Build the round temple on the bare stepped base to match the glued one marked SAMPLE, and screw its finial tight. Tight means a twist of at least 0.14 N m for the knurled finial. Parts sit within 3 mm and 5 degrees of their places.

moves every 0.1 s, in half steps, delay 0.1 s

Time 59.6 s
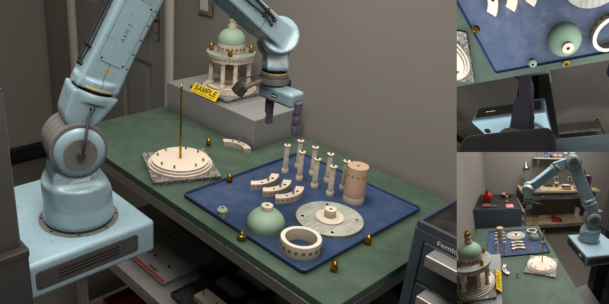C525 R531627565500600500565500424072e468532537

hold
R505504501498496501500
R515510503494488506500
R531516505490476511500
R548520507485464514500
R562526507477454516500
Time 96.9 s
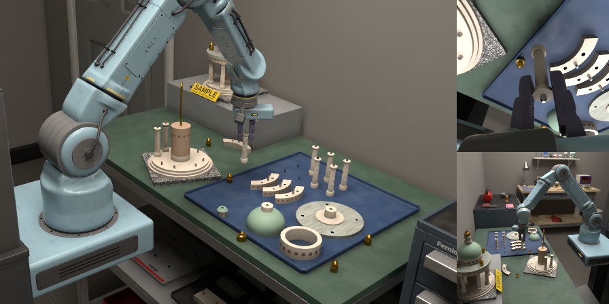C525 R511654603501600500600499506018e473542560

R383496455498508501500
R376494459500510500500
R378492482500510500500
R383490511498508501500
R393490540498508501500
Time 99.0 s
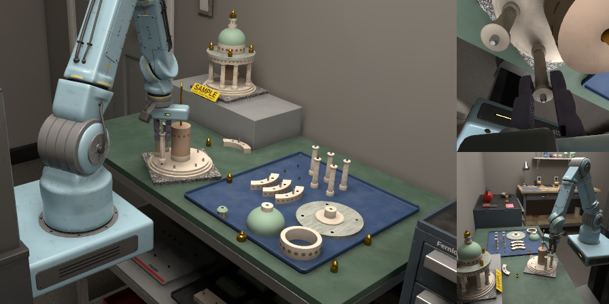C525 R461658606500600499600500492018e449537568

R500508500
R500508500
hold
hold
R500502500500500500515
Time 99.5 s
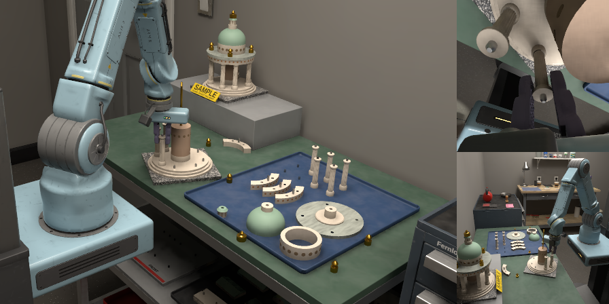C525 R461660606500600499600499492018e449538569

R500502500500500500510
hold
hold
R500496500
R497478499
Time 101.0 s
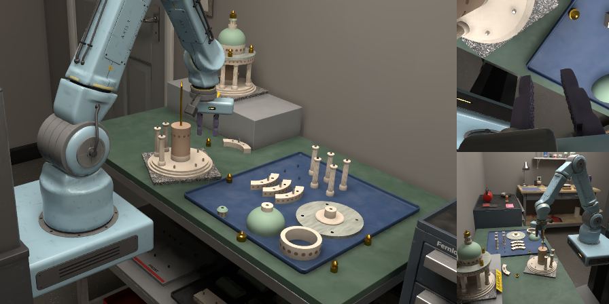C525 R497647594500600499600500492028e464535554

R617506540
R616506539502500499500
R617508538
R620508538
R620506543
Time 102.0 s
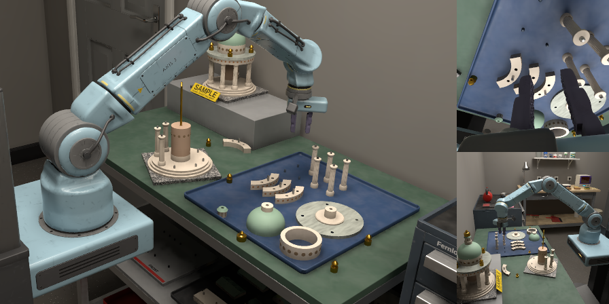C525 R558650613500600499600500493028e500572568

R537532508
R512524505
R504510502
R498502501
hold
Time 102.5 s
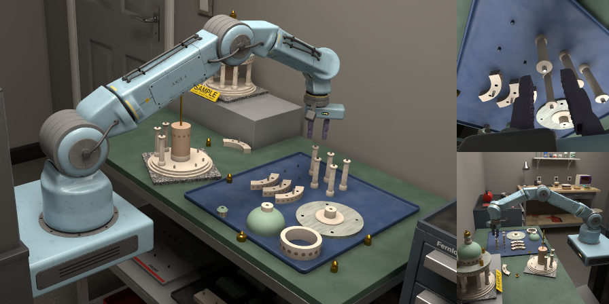C525 R566655615500600500600500492028e503579569

hold
hold
R501514497
R501528495
R501538497
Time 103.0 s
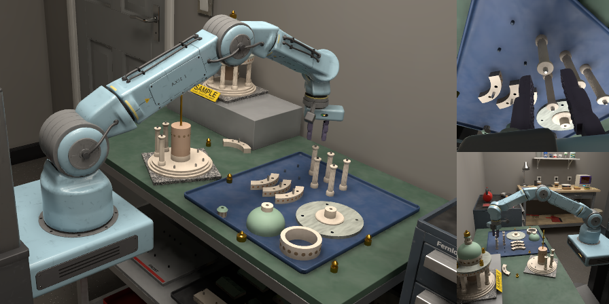C525 R566658614500600500600500492028e504580569

R500538500
R501536502
R502530503500500500496
R504516502
R504504500
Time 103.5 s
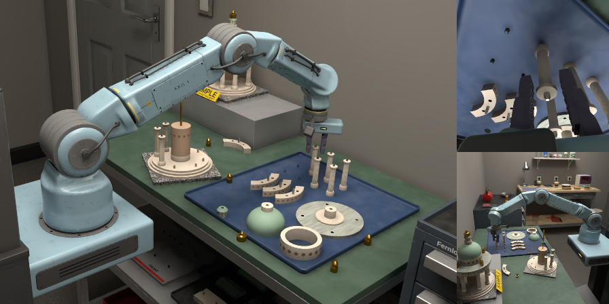C525 R566666615500600500600500493024e506584570

hold
hold
R500500500500500500476
hold
hold
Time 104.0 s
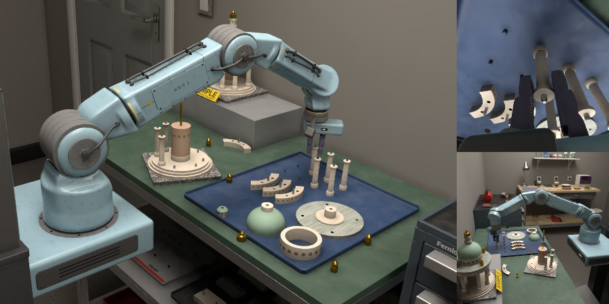C525 R567666614500600500600500492019e506585570

hold
hold
hold
R500478500
R493458500
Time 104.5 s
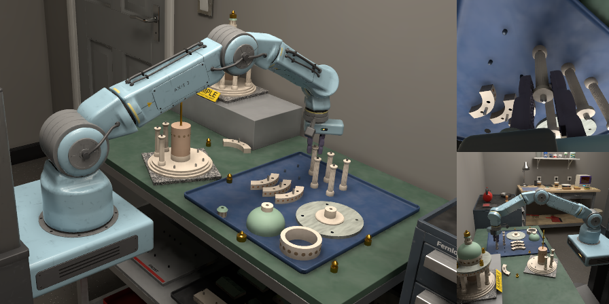C525 R567665614500600500600500492018e506584570

R461458493
R427474490
R402482488
R384486485
R373486482
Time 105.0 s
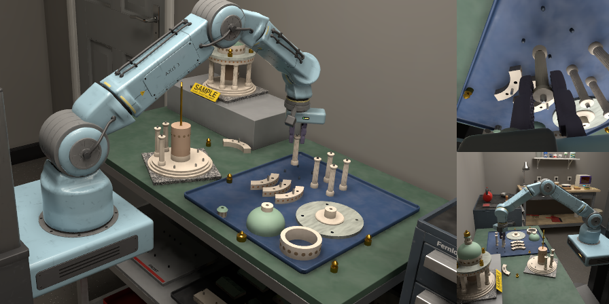C525 R546658612500600501600500492018e494563567

R372486480
R367488476
R371488474
R377488477
R378490479498500501500
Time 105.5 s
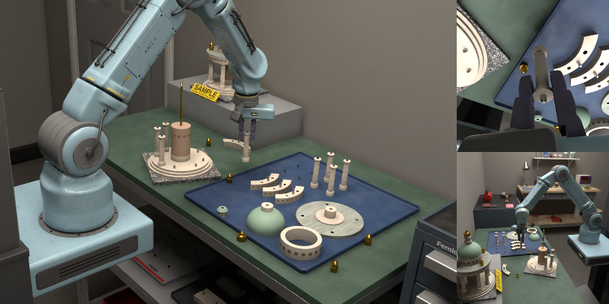C525 R511654607500600501600500492018e474545563

R378490482
R372490483
R374490484
R380492485
R405502489
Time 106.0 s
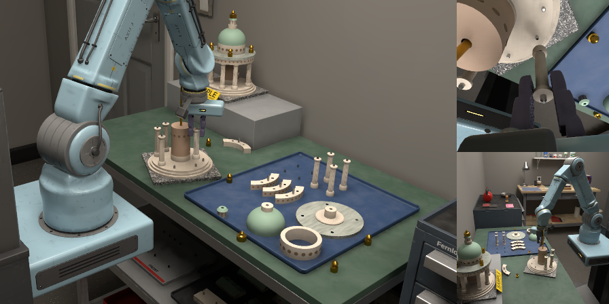C525 R475652602500600500600500492018e456535560

R445520493
R477526497
hold
hold
hold
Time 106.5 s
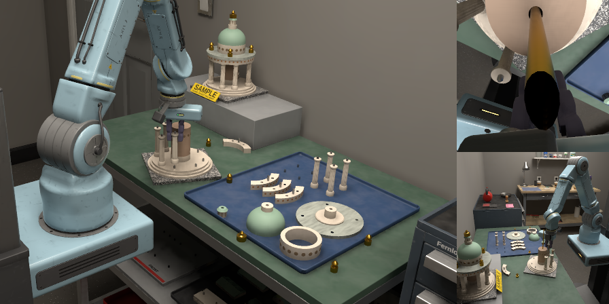C525 R470655602500600500600500492018e453535562

hold
R500504500
R500508500
R498510501498500501500
R498510501
R498510501498500501500
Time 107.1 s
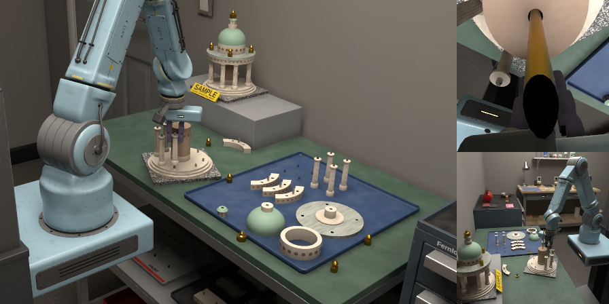C525 R470657602499600499600501492018e454536564

R499512498
R499512498
R499512498
R500508500
R500504500
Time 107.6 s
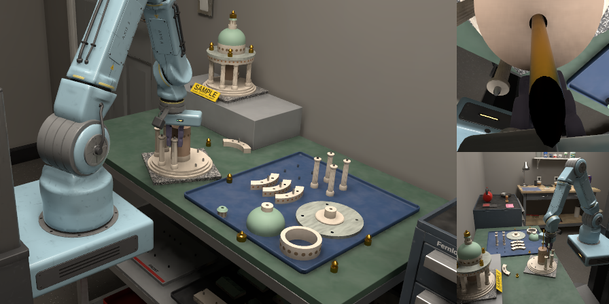C525 R470660602499600499600501492018e455538566

hold
hold
R500500500
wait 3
R500500500500500500514
R500500500500500500510
hold
hold
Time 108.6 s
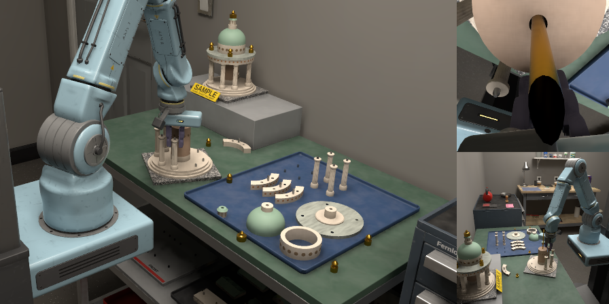C525 R470660602499600499600501492028e455538566

R498494501
R496476500
R497452499
R512428497500502500500
R537422499497504499500
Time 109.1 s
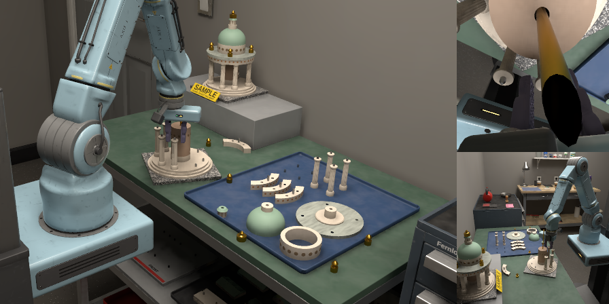C525 R471650602499600499600501492028e451533559

R574456500496506500500
R607490500494508501500
R627508495494510501500
R629510491494510501500
R621510493494510501500
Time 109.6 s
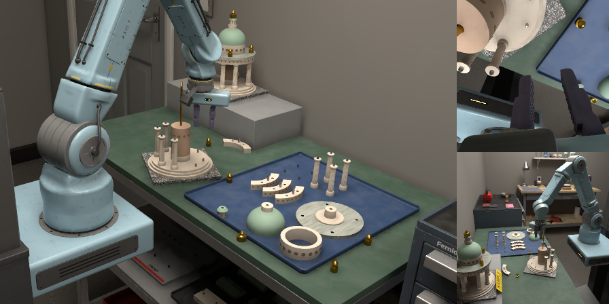C525 R495645600498600495599501485028e463537558

R620508494495510499500
R616508492495508499500
R616510488494508501500
R620508492494510501500
R625506496496510500500
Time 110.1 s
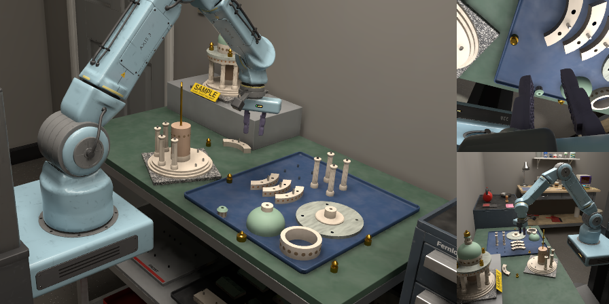C525 R531647597496599488597501475028e481549562

R625506496496510500500
R626510493493510500500
R613514494496508500500
R592520495496508500500
R553528495
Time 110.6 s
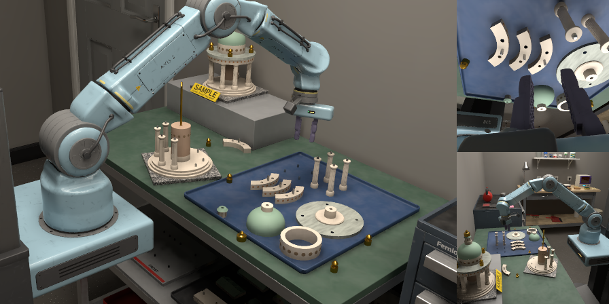C525 R559650595494599484595501468028e499569565

R521532499
R505518501
hold
R500500500
hold
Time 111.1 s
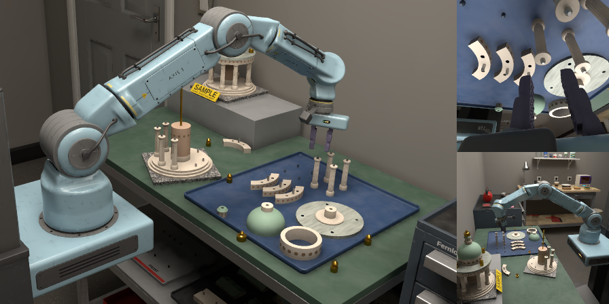C525 R564655595494598483594500467028e502573566

R500504500
R500516500
R500530500
R500538500
R502538499
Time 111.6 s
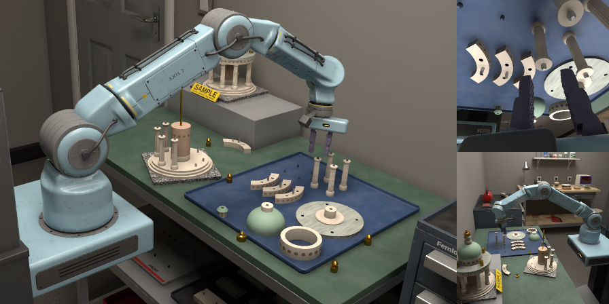C525 R564660595494598484594500467028e503576566

R502534499
R503526501500500500496
R503514501
R504506500
hold
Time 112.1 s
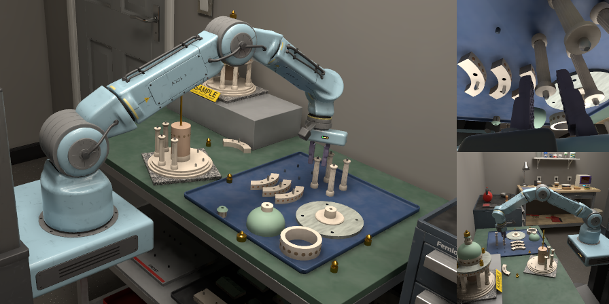C525 R565666595494598483594500467024e505579567

hold
R500500500500500500476
hold
hold
hold
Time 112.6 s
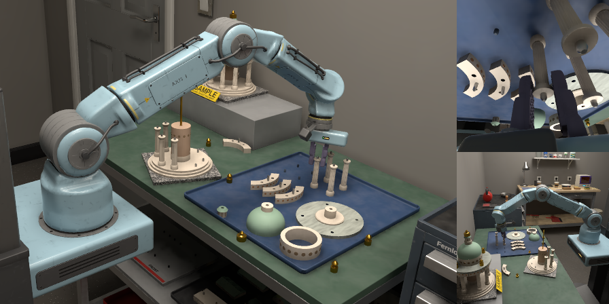C525 R565666595494598483594500467018e505579567

hold
R500500500
hold
hold
R500478500
R493458504
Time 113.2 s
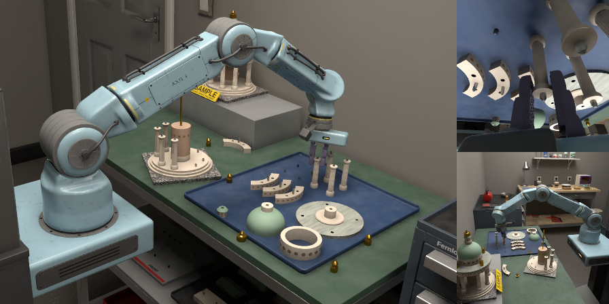C525 R565665595494598483594500467018e505579567

R463458524
R430474546
R405486559
R394492560
R392494561
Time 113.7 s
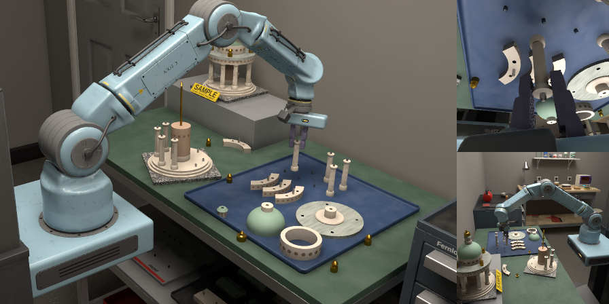C525 R547658606494598484594500467018e493567572

R391492564
R396490564
R398492563
R402492562
R405490563
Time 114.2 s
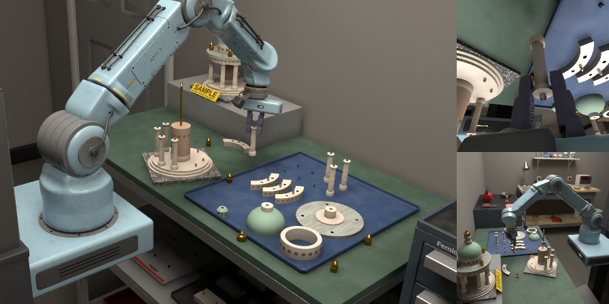C525 R519656624494598484594500467018e478561581

R400488563
R396488559
R394490560
R395492562
R395490550
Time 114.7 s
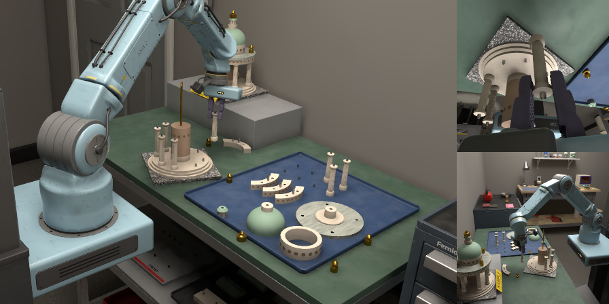C525 R491653642494598483594500467018e463559589

R398484528
R429486474
R469496428
R495514433
R501530467
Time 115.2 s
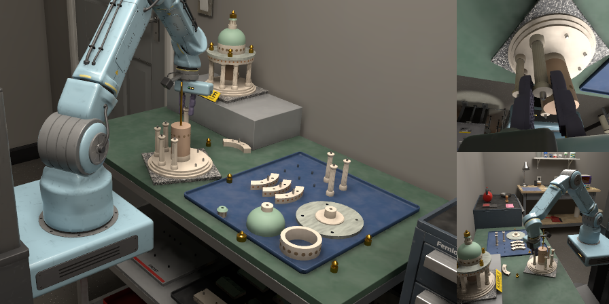C525 R476652635494599484594500467018e455551584

R502526492
hold
hold
hold
R503506501
R504510500
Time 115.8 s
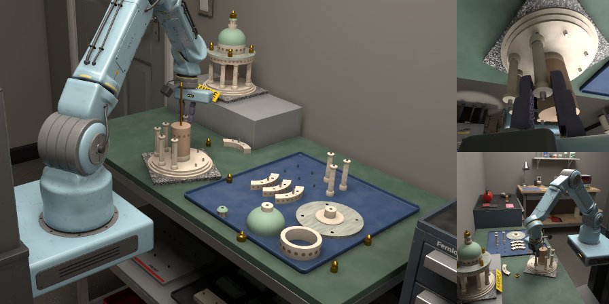C525 R476655634494598484594500467018e456552585

R503510501
hold
R500500500
hold
R500500500
R498504501
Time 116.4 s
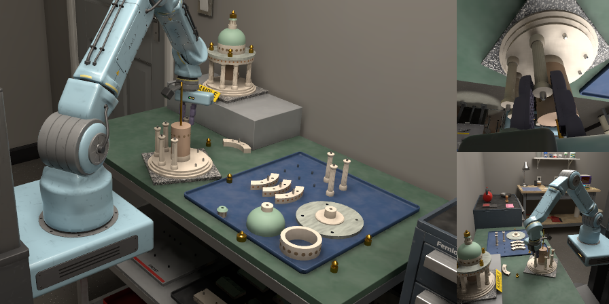C525 R476656634494598484594500467018e456552585

R498508501
R499510503
R501510502
R500512500500500500500
R499510498
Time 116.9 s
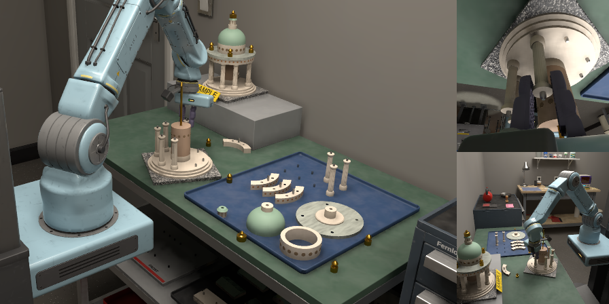C525 R476659634494598483594500467018e457554587

R500506500
hold
hold
R500500500
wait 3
R500500500500500500514
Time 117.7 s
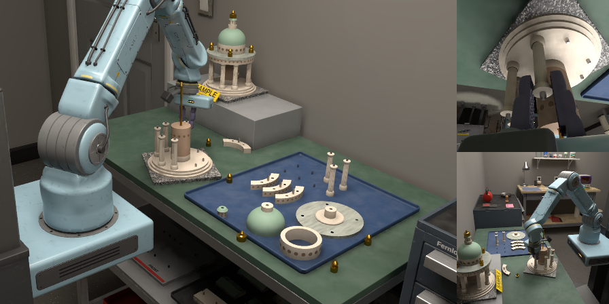C525 R476659634494598483594500467018e456554587

R500500500500500500510
hold
hold
R500494500
R498476501
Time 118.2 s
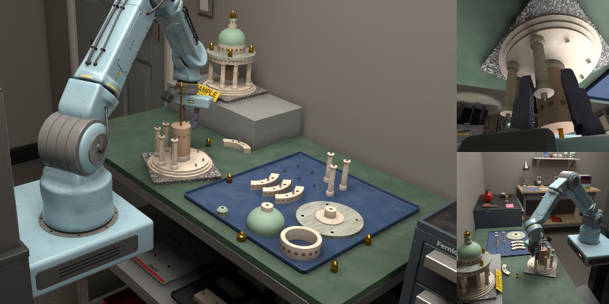C525 R476659634494598483594500467028e456554587

R497456511
R498442532500496500500
R509448555500492500500
R533474569500486500500
R561496552498484501500
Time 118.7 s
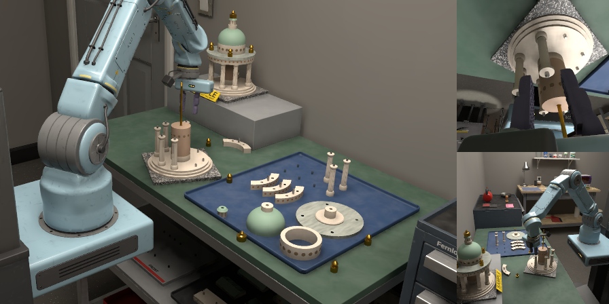C525 R478647642495598483596500471028e456555588

R589504506500484500500
R606500463500484500500
R614498445500486500500
R613502443500486500500
R606502444502486499500
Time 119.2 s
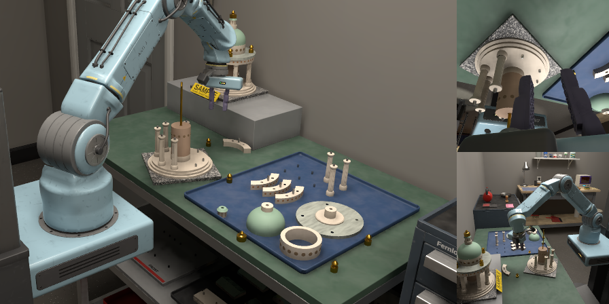C525 R503647638497598482599500485028e470559584

R606504444502486499500
R605506445500486500500
R609508445500486500500
R608508448500486500500
R611508448500486500500
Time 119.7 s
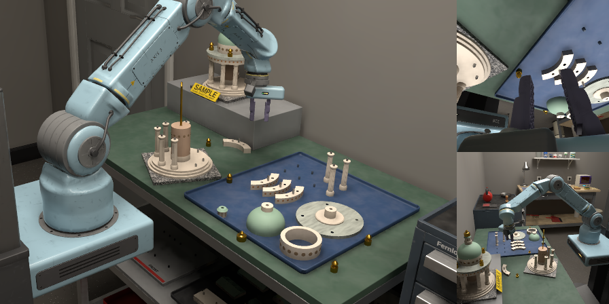C525 R532649623500598482600500499028e485563577

R607506453500486500500
R608504450502486499500
R605502450502486499500
R603502451499488498500
R596506458500488500500
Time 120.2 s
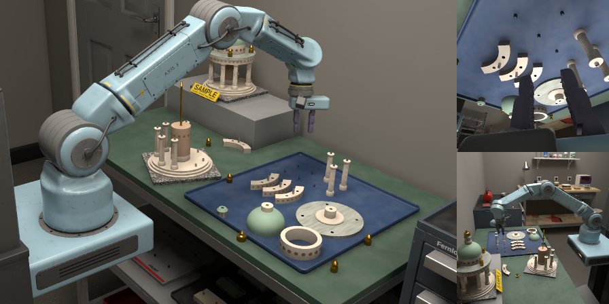C525 R561650608502598483599500512028e500575570

R579514465500490500500
R550526478500494500500
R521530492
R507518500
hold
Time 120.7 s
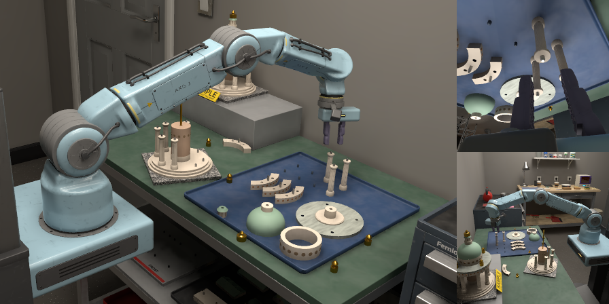C525 R575655602502598483598501518028e508586568

hold
hold
R498514501
R497528502
R499538503
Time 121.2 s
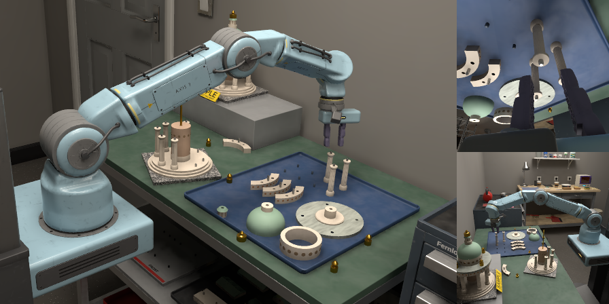C525 R575657602503598483598501518028e508587568

R501538502
R502536499
R502528499502500499496
R502516499
R503506501500500500500
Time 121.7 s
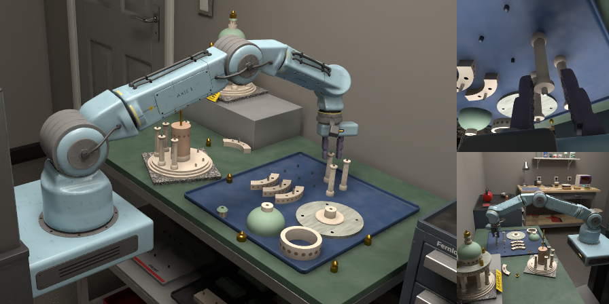C525 R576666602503599483598500518024e509590568

hold
hold
hold
R500500500500500500476
hold
